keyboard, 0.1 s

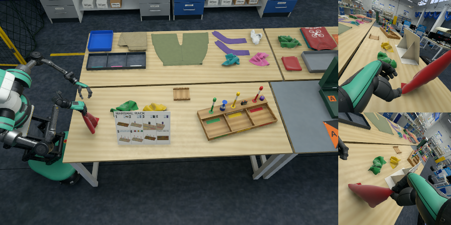R -622 1434 912, 5 99 -10, 90 0 44, 0, tips 14 45 123, 21 52 126, 3 46 125, -12 47 122, -28 49 110. L -684 1560 1136, 14 60 -79, -99 2 -16, 36, tips 15 -21 124, 21 -72 125, 4 -73 125, -12 -73 122, -28 -75 109. Base. Camera 1725, 0 84 53, 100 0 0

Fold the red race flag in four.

R> a3 r15 w7 k1 q1 L> a1 r3 w1 k2 q1
